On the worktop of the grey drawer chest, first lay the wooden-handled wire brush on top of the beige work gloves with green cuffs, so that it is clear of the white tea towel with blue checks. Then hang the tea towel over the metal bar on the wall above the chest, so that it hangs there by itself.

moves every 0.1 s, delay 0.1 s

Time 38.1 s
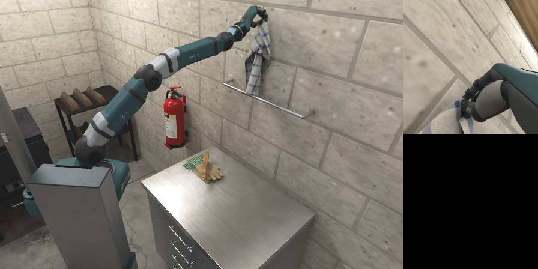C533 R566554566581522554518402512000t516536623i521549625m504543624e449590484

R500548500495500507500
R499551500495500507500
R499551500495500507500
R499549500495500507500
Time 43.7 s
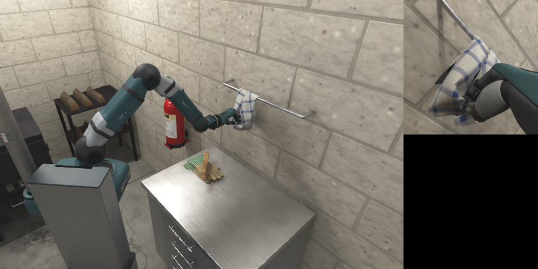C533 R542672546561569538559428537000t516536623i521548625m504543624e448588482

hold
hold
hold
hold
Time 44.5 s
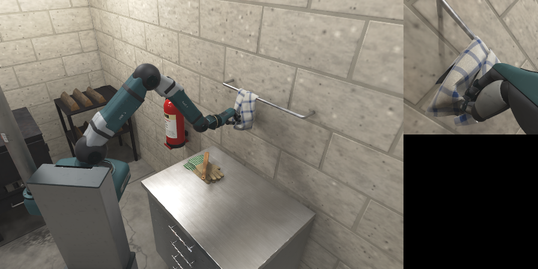C533 R542672546561569538559428537000t517536623i521549625m504544624e448588482

Rt498485502i500521501m500526502
Rt499482502i499522501m500519501
Rt499491501i500511500
Rt500497500m500503500
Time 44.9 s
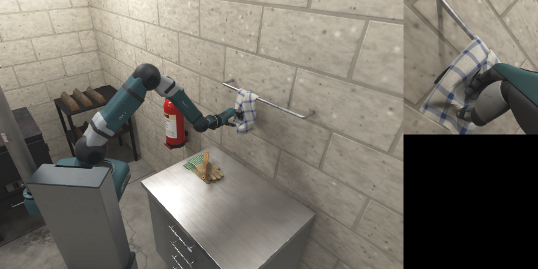C533 R542672546561569538559428537034t515522625i521571626m504571626e448588482

Ri500499500
Rt500501500
hold
hold
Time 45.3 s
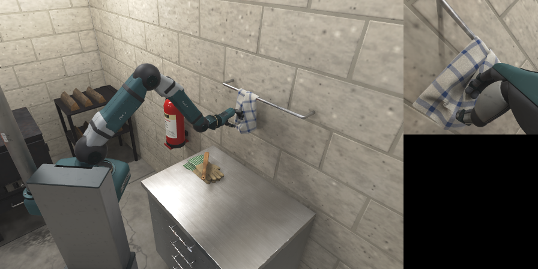C533 R542672546561569538559428537036t515521625i521572626m504572626e448588482

hold
R491500493t500497500i500503500m500503500
R481500485t500488500i500513500m500512500
R473500478500501500500t500488500i500512500
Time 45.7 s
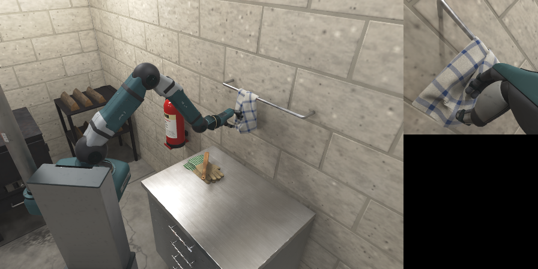C533 R540672544561570538559428537039t515520625i521574626m504574626e447587481

R469500474
R467500471500501500500
R466500471500501500500
R468500473500501500500
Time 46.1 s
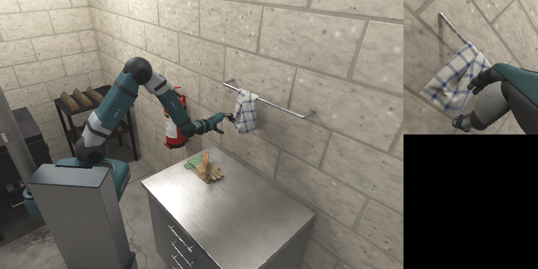C533 R527672533562569537559428536060t515510625i521584626m504584626e442581477

R474500478500501500500
R485500488
R495501496
hold
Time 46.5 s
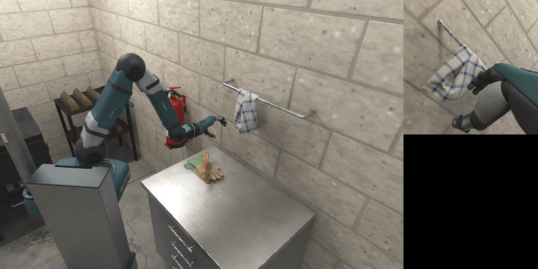C533 R517672525562569537559428535060t515509625i521584626m504584626e437576473

hold
hold
hold
hold
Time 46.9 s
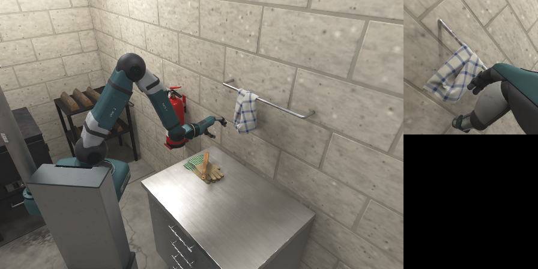C533 R517672525562569537560428535060t515509625i521584626m504584626e437576473

hold
hold
hold
hold
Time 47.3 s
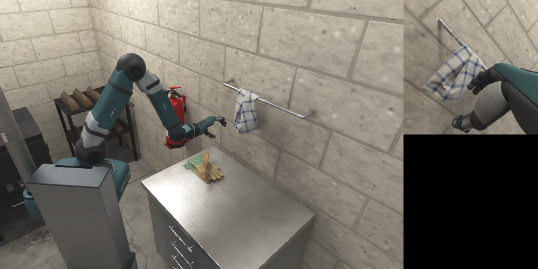C533 R517672525562569537560428535060t515509625i521584626m504584626e437576473

hold
hold
hold
hold
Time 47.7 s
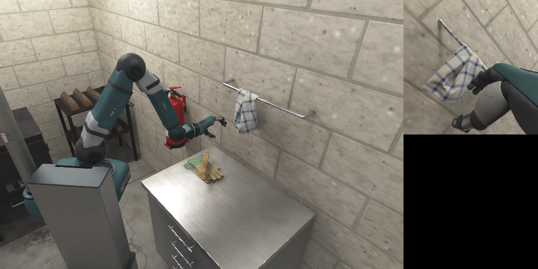C533 R517672525562569537560428535060t515509625i521584626m504584626e437576473

hold
hold
hold
hold
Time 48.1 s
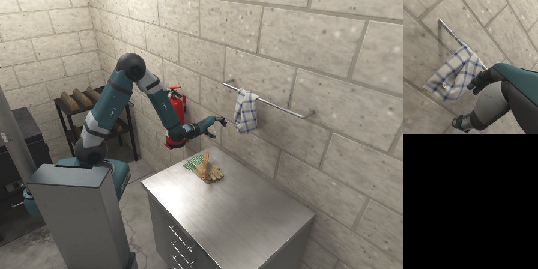C533 R517672525562569537560428535060t515509625i521584626m504584626e437576473

hold
hold
hold
hold
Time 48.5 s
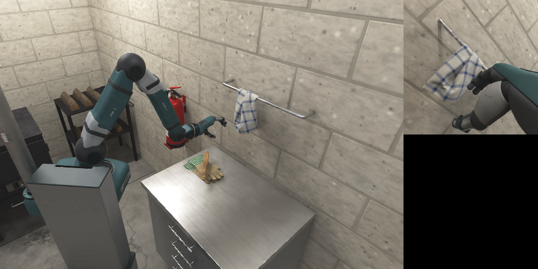C533 R517672525562569537560428535060t515509625i521584626m504584626e437576473

hold
hold
hold
hold
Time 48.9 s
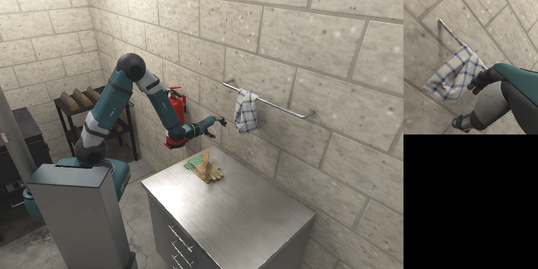C533 R517672525562569537560428535060t515509625i521584626m504584626e437576473

done
